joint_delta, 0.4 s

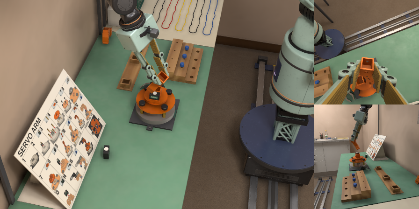R joints -38 45 71 12 85 -116, 632 557 261, -40 -5 -92, 44 87 -24, 33. Torso joints 55. Base. Camera 426 1780 1339, 12 -70 -71, -98 -20 4

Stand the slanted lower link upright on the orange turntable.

R553541456561603324488
